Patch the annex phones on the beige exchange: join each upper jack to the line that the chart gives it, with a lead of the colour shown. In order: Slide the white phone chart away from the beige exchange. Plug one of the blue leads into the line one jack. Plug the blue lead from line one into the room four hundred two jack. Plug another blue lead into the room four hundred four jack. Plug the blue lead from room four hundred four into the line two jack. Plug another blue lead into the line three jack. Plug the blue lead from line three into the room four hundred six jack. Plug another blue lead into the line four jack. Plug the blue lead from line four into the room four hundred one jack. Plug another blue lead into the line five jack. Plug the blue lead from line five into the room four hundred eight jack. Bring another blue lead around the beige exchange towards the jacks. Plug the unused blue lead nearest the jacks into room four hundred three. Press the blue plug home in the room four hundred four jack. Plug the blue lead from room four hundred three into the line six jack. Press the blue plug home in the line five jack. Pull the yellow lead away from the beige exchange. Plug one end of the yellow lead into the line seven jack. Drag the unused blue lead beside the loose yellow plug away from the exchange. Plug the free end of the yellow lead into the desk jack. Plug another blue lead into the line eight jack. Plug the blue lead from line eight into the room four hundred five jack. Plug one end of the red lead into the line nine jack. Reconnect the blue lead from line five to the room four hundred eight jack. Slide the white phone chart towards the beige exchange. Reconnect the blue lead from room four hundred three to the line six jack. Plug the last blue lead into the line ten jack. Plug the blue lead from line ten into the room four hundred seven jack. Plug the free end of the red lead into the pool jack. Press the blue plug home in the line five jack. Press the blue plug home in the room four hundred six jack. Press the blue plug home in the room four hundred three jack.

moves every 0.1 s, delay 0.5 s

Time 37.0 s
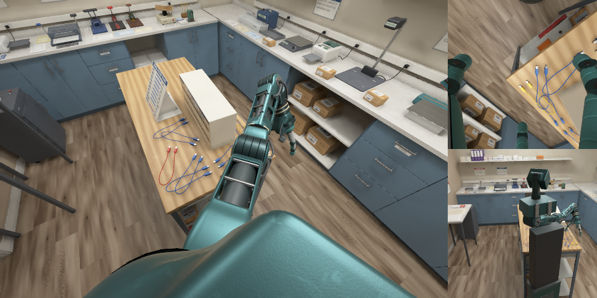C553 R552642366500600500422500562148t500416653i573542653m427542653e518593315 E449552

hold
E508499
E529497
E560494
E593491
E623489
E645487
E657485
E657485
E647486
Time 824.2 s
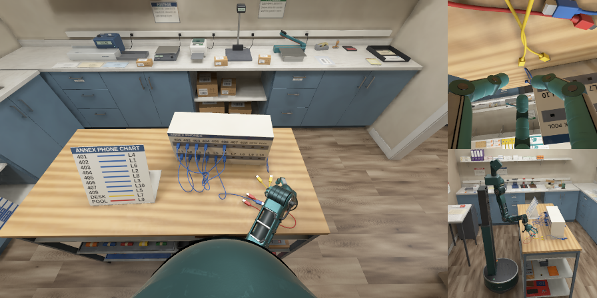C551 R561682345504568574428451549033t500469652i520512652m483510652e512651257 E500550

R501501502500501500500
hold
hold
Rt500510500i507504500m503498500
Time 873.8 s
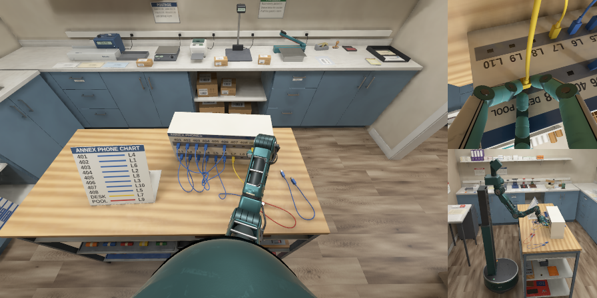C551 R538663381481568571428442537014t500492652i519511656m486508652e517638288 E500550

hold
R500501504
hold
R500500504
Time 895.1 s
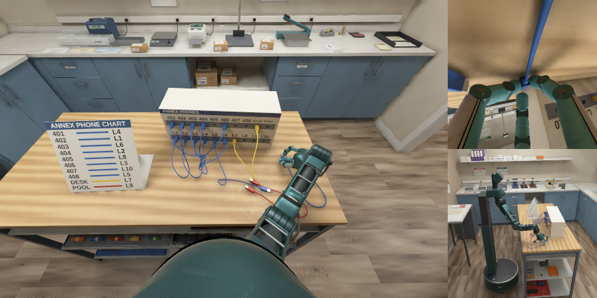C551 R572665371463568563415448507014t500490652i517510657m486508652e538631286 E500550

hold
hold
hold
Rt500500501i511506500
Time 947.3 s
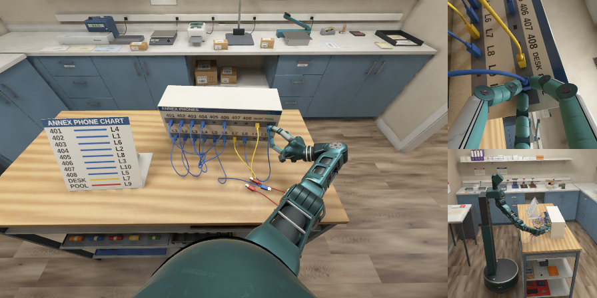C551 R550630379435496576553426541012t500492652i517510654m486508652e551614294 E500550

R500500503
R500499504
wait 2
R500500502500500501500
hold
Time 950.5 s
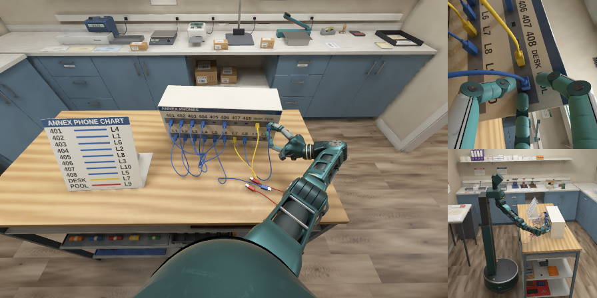C551 R550630381435496576553426541027t500482652i527515653m486508652e553609297 E500550

R510499494
R511499493
R512498492
R511498491
hold
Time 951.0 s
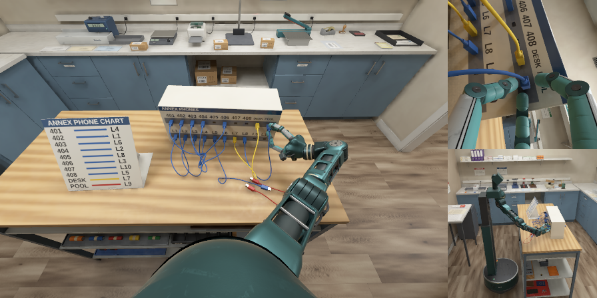C551 R551630380435496576553426541024t500484652i525514653m486508652e553609296 E500550

hold
R500500500
R500500500
hold
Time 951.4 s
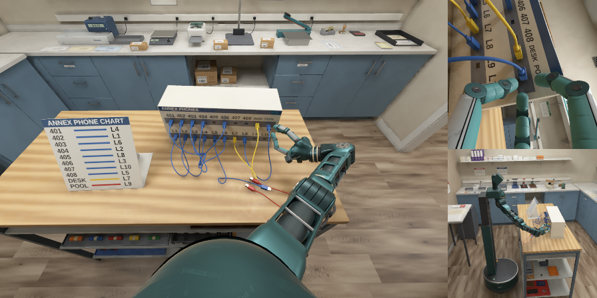C551 R555629378435495576553426541024t500484652i525514653m486508652e556607295 E500550

R500496500
R500490500e499494500
R500483500e500485500
R499477500e499481499
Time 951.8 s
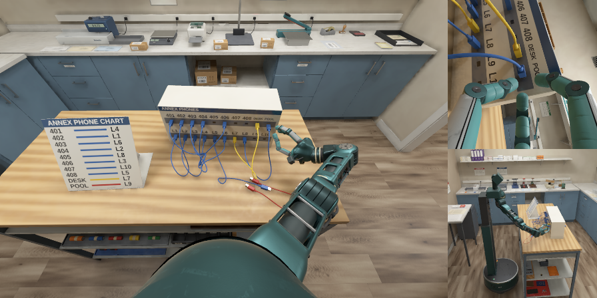C551 R556629377435496576553426541024t500484652i525514653m486508652e557607295 E500550

R499474499e499481499
R499475499e499479499
R500476500e500477500
R500478500e500478500
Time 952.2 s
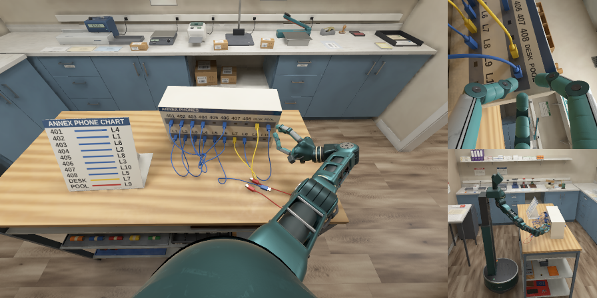C551 R556628377435496576553426541024t500484652i525514653m486508652e557608295 E500550

R500478500e500478500
R500479500e500478500
R500479500e500478500
R500479500e500479500
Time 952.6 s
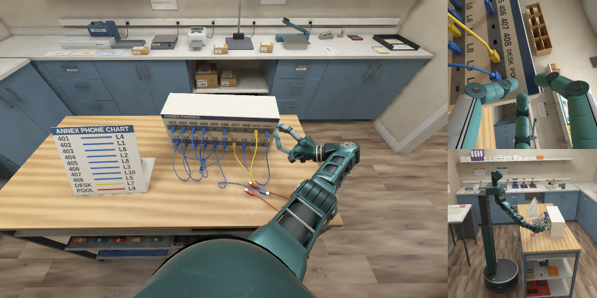C551 R556627377435496576553426541024t500484652i525514653m486508652e556609294 E500550

R500479500e500479500
R500479500e500480500
R500480500e500480500
R499481500e500480500
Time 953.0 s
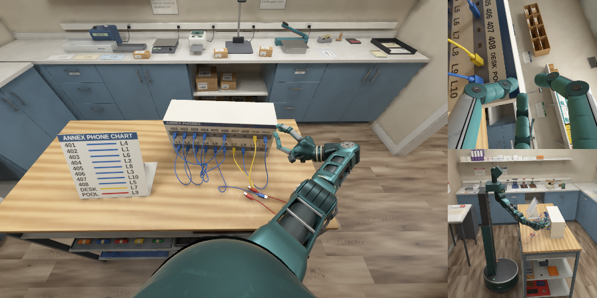C551 R556627377435496576553426541024t500484652i525514653m486508652e556609294 E500550

R499483500e500478500
R499488500e501479501
R500495500
hold
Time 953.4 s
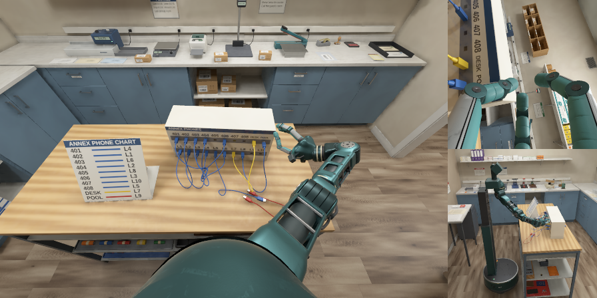C551 R556626377435496576553426541024t500484652i525514653m486508652e556609294 E500550

hold
hold
hold
R500500501500500497500
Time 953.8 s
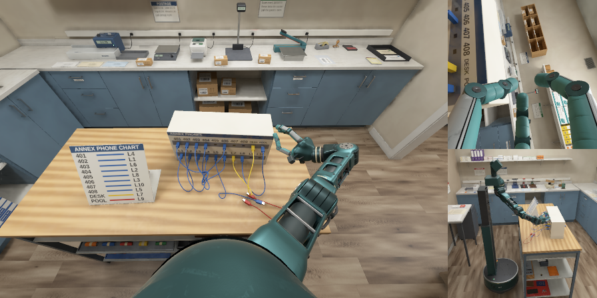C551 R556628377435495576553426541024t500484652i525514653m486508652e557608295 E500550

R500502502499500493500
R500505504499500488500
R501506505499500485500
R503506506500500483500
R504507505500500483500
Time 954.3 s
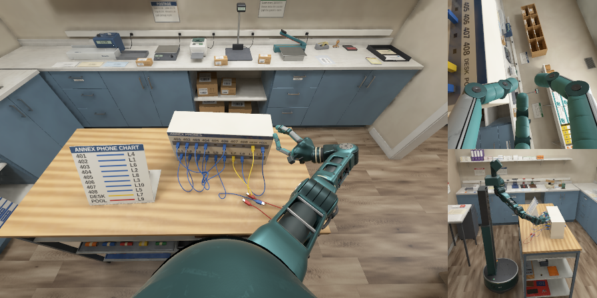C551 R556629377435496576553426541024t500484652i525514653m486508652e557607295 E500550

R503508503499500483500
R503508502499500484500
R502509500499500484500
R501510499499500483500
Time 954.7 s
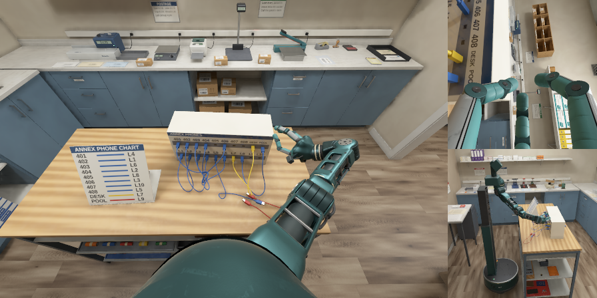C551 R557631378435506576541419542024t500484652i525514653m486508652e555609295 E500550

R500511497499500483500
R500511496499500483500
R499511494499501483500
R498511493499501483500
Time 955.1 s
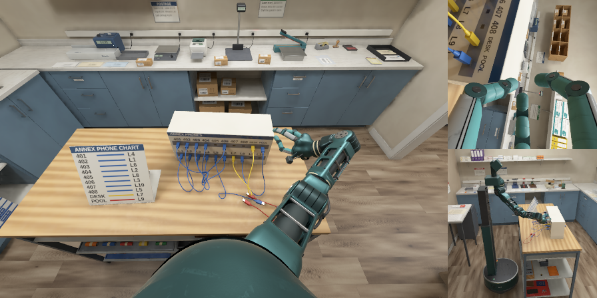C551 R558634379438522575521412542024t500484652i525514653m486508652e552611295 E500550

R498512492499501484500
R498512491498502484500
R496512491498502484500
R494512491498502484500
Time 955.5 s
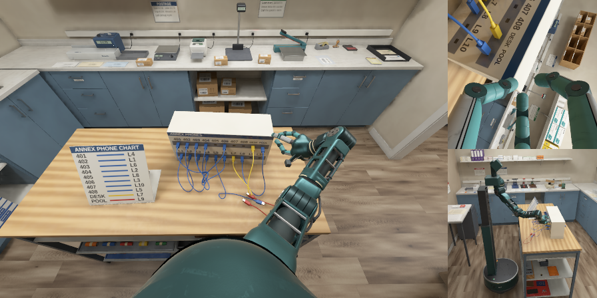C551 R559639378445537575499410543024t500484652i525514653m486508652e548617294 E500550

R493512491498503484500
R492512492498503483500
R492511496498503483500
R491510500499502484500
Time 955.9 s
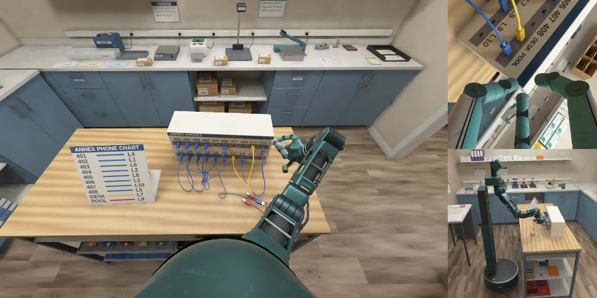C551 R559644375457550575478413545024t500484652i525514653m486508652e542625291 E500550

R490509506499501484500
R489509511499501484500
R488507517499500483500
R486506519499499484500
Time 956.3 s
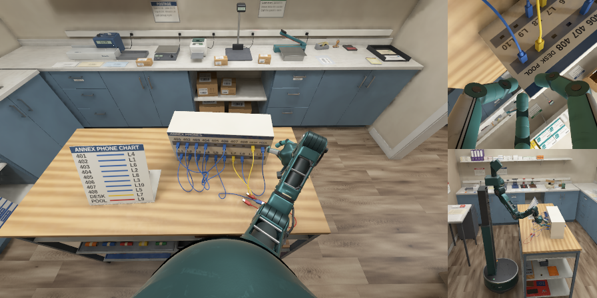C551 R557650371473560575460422548024t500484652i525514653m486508652e533632288 E500550

R488504516499498488500
R492502511500498492500
R497501505
hold
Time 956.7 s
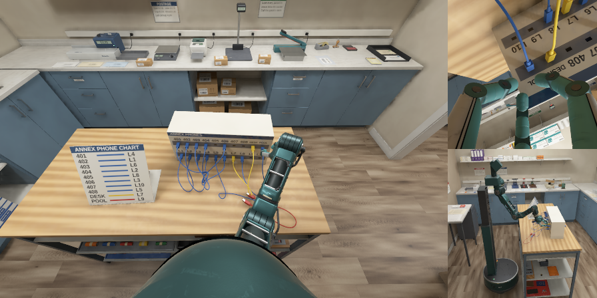C551 R553654373489565575444434550024t500484652i525514653m486508652e524636287 E500550

R500500500
hold
hold
hold
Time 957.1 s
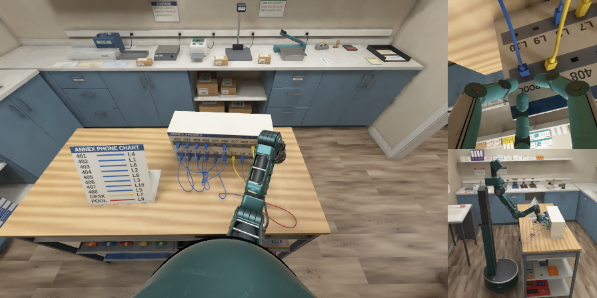C551 R549656379499567574432445549024t500484652i525514653m486508652e519636289 E500550

Rt500508500i502501499
hold
Rt500506500
hold
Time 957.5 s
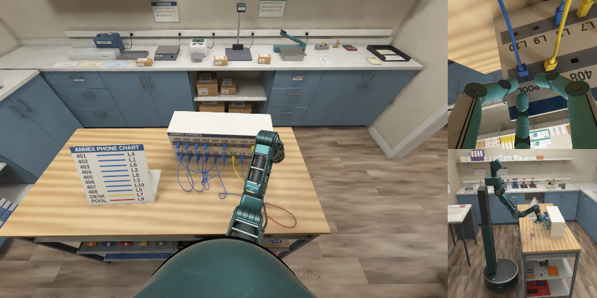C551 R548656380500567574432446549024t500484652i525514653m486508652e518637289 E500550

hold
hold
hold
hold
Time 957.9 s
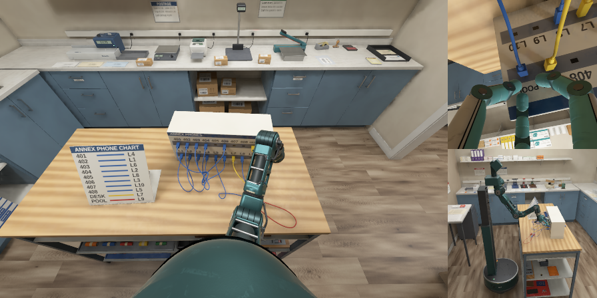C551 R548656380500567574432446549021t500491652i526515652m486508652e518637289 E500550

hold
R503501502500501499500
R505504505500502499500
R504507505
R503510504
R501511502
R500511500
R500509499
R500506499
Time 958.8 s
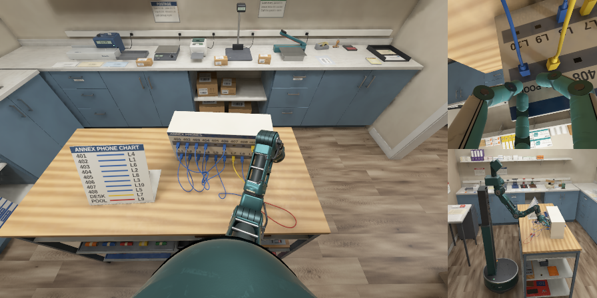C551 R550656381501567574432446549020t500492652i527515652m486508652e518636290 E500550

R499503500
R497501500
hold
hold
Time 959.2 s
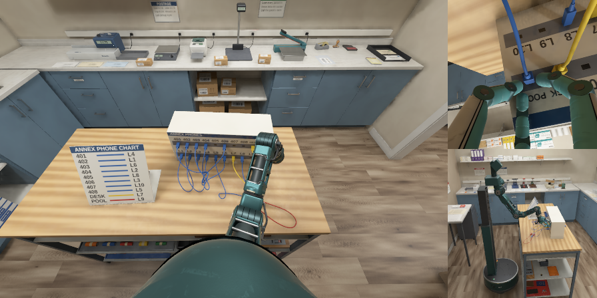C551 R550661382502567574432446550020t500492652i527515652m486508652e518636289 E500550

hold
hold
Ri492495502
Ri490494500
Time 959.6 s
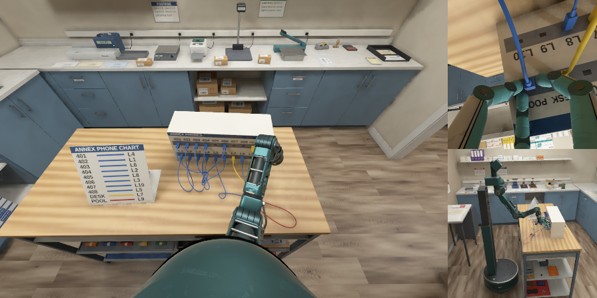C551 R550662382502567574432446550020t500492652i527515652m486508652e518637289 E500550

Ri488493499
Ri486492496
Ri486492496
Ri486492495
Rt500504499
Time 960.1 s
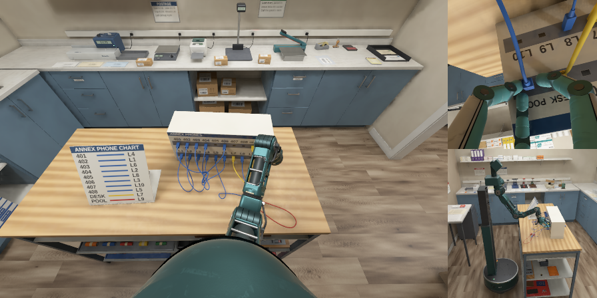C551 R549662382502567574432446550019t500492652i526515653m486508652e517637289 E500550

Rt500505499
R501500501500501500500t500507498
R501500501t500508496
hold
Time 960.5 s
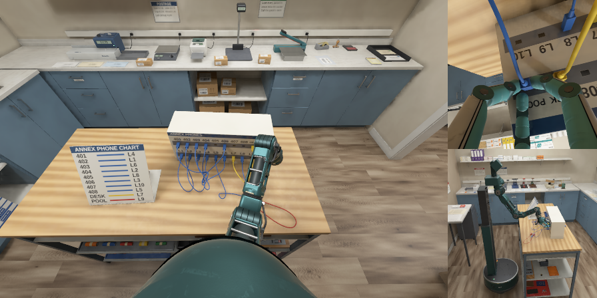C551 R549662382502567574432446550015t500490653i518511654m486508652e518637289 E500550

hold
R500500501
R499500500
R499501499
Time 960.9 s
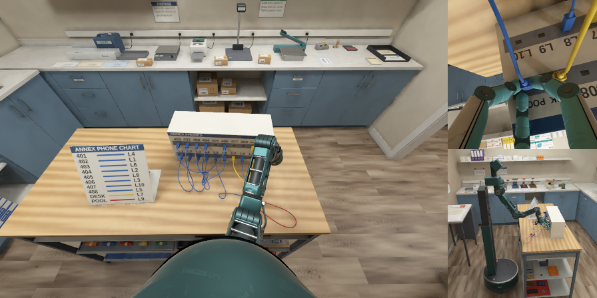C551 R549662382502567574432446550014t500491654i518510654m486508652e518637289 E500550

R499501497
R499501496
R499500494
R500500492
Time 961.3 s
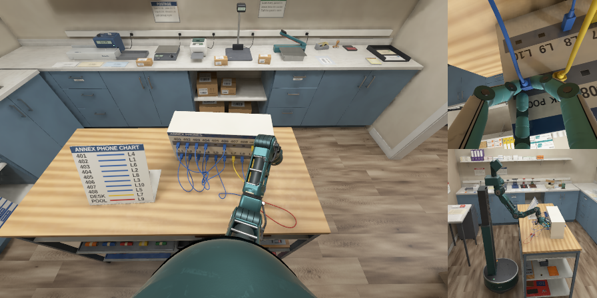C551 R549662382502567574432446550014t500491653i518511654m486508652e518637289 E500550

R500500491
R499499493
R499500494
hold
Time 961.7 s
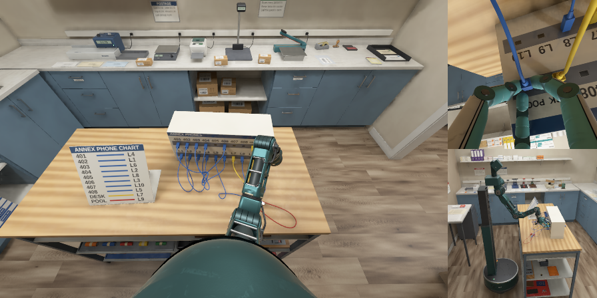C551 R549662381502567575432446550014t500491653i518511655m486508652e517638287 E500550

hold
hold
hold
hold
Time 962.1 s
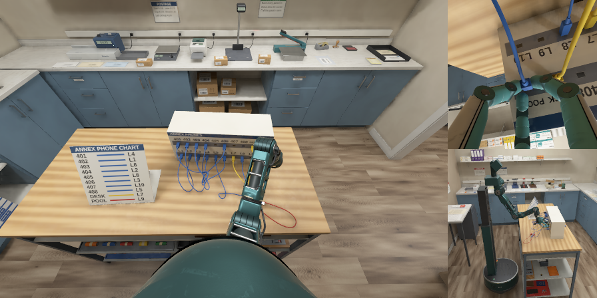C551 R549662378502567574432446550014t500492653i518511655m486508652e517639286 E500550

R500496496500500501500
R500492492500500502500
R500488486501500502500
R499485482503500502500
R497484479506500501500
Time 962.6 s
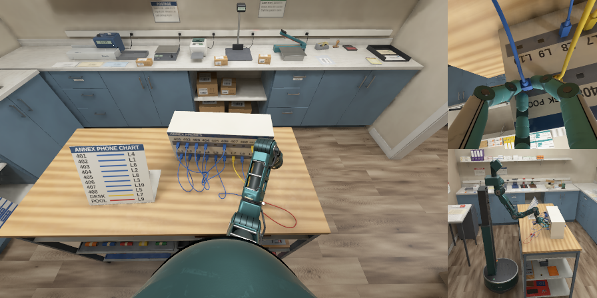C551 R549662377502567574432446550014t500492653i518511655m486508652e517639285 E500550

R496485478508499500500
R495489477509499499500
R494492476508500499500
R492495476507500500500
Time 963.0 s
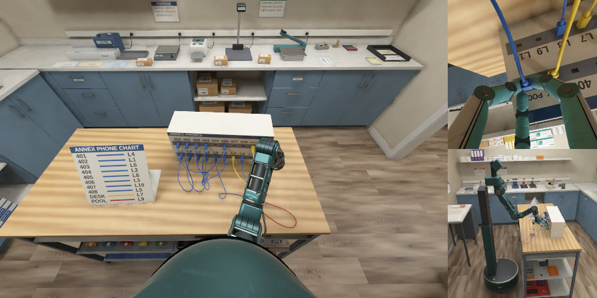C551 R549659373501566575434444550014t500492653i518511655m486508652e517640284 E500550

R491496477507500500500
R489497478506500500500
R486498478505500500500
R483498480504500500500
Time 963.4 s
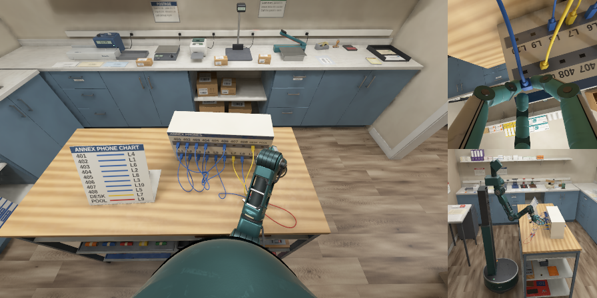C551 R547653364500557582433439543014t500492653i518511655m486508652e515645275 E500550

R482499482503500500500
R480499484
R479500486501500500500
R478500489501500500500
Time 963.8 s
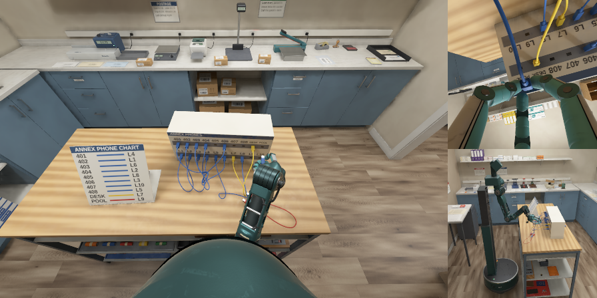C551 R543651355501550587433436537014t500492653i518511655m486508652e511649263 E500550

R477501491
R475501493
R474501496
R474500499
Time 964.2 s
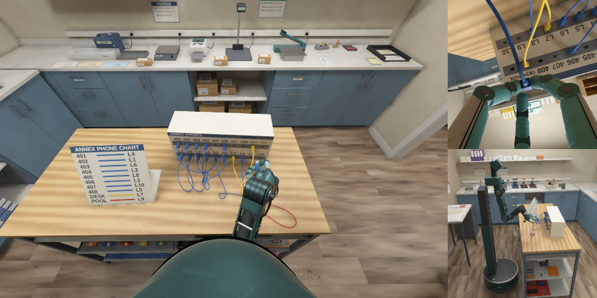C551 R536650347501546589433434535014t500492653i518511655m486508652e507652253 E500550

R474500501
R474500503
R474501505
R475500506
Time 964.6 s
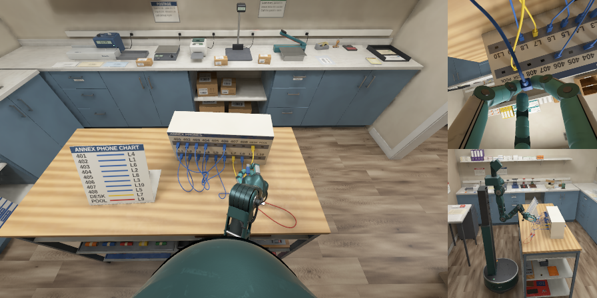C551 R526651343501546589433434535014t500492653i518511655m486508652e504652247 E500550

R476500507499499500500
R482500506
R489500504
R495500502
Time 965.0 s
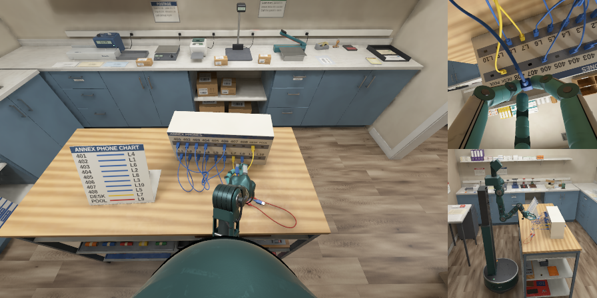C551 R515651344501546589433434535014t500492653i518511655m486508652e502653246 E500550

hold
hold
hold
hold
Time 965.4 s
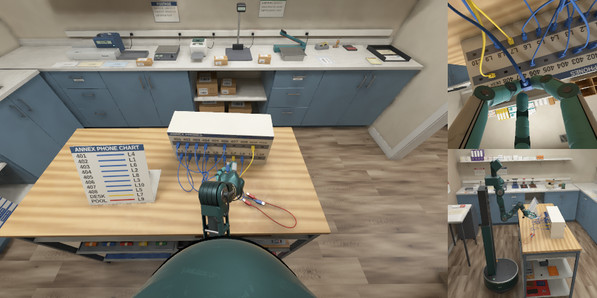C551 R506651346501547588433435535014t500492653i518511655m486508652e502652249 E500550

hold
R497500503499500500500
R493500506
R489500511499500500500
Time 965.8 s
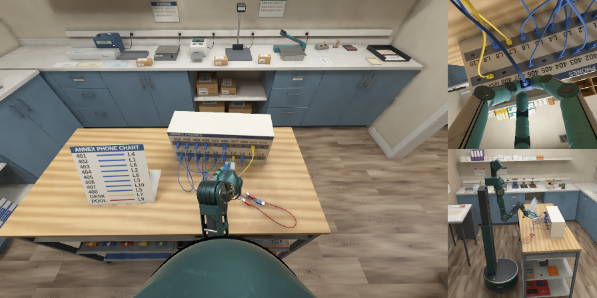C551 R505651347501547588433434535014t500492653i518511655m486508652e501652250 E500550

R486501514498500500500
R485501516
R485502518497500501500
R487502518497500501500
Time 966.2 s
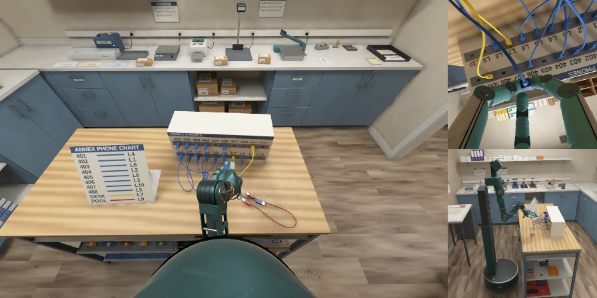C551 R505651347501547588433435535014t500492653i518511655m486508652e501652250 E500550

R489502519496500500500
R491503519496500500500
R492504520496500500500
R493506520495500500500
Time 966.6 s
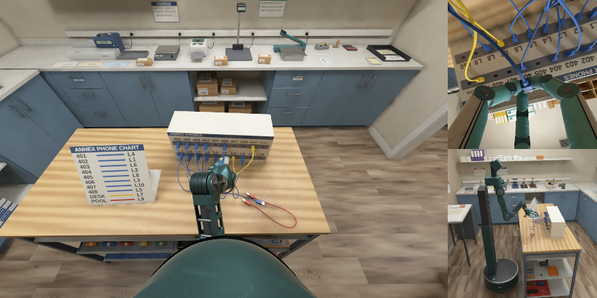C551 R499652353501549587433436537014t500492653i518511655m486508652e499651256 E500550

R494507520495500500500
R496507520495500501500
R497508520495500501500
R499508520494500501500
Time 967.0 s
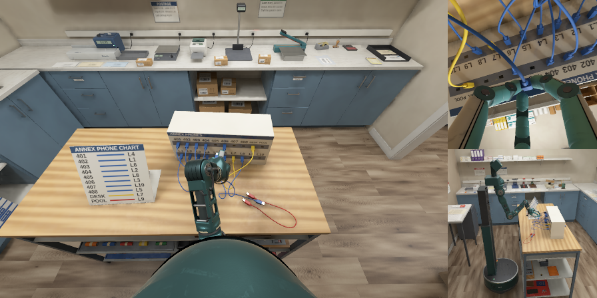C551 R494653361501554584433437540014t500492653i518511655m486508652e496649266 E500550

R500509519494500500500
R500510519493500500500
R500511518494499500500
R501508514495499501500
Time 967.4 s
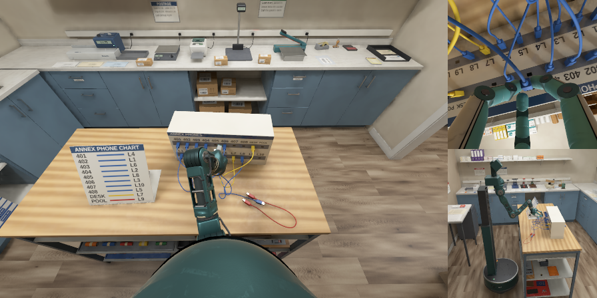C551 R492656369501560580434440545014t500492653i518511655m486508652e494646275 E500550

R501505509497500501500
R500502504
R500501501
hold
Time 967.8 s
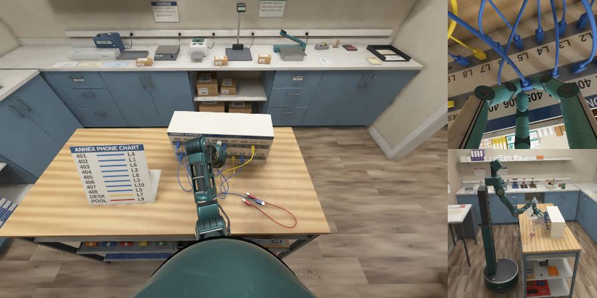C551 R492660377500567574434444550014t500492653i518511655m486508652e493641284 E500550

hold
hold
R499499501
R499499502
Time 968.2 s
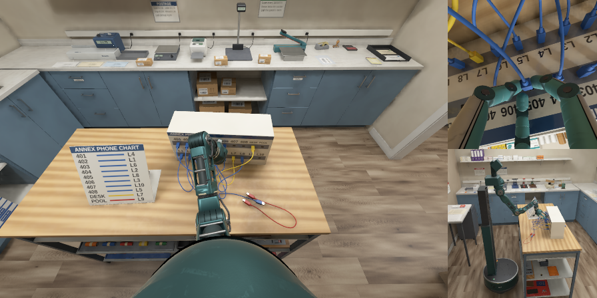C551 R492662380500569572434446552014t500492653i518511655m486508652e493638288 E500550

R498499503499500500500
R499499503
R499499503
hold
R500500501
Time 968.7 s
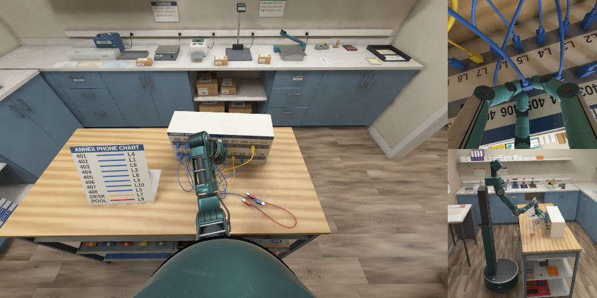C551 R492662381500569572434446552014t500492653i518511655m486508652e493638288 E500550

hold
hold
R499500501
R499501501
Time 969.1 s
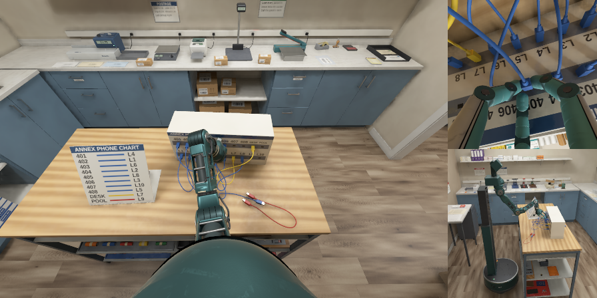C551 R491662382500570571434446552014t500492653i518511655m486508652e492637290 E500550

R500501501
R501500502
R501500503
R500499504
R500500503
hold
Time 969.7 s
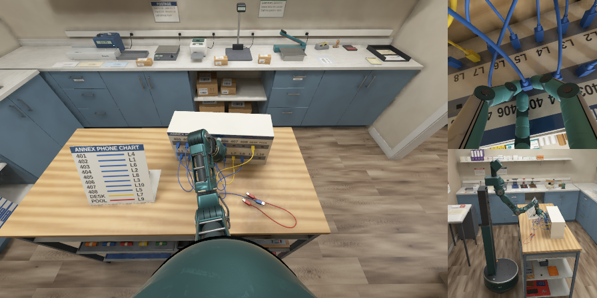C551 R491662382500570571434446552014t500492653i518511655m486508652e492637290 E500550

hold
hold
R500500503
R500500504
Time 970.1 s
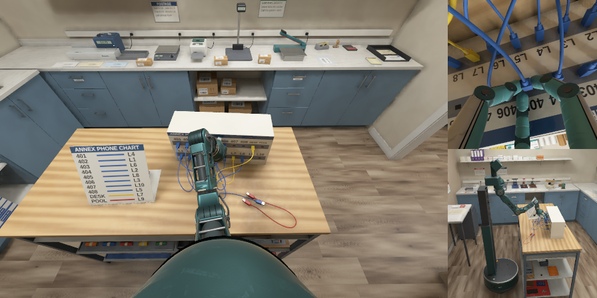C551 R491662383500570571434446553014t500492653i518511655m486508652e492636291 E500550

R500499505
R500500505
R500500504
hold
hold
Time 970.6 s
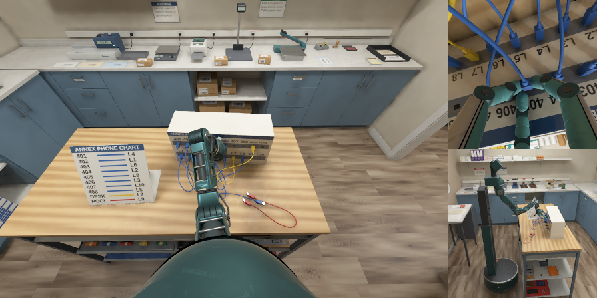C551 R491662384500570571434446552014t500492653i518511655m486508652e492636292 E500550

hold
hold
hold
R500500504
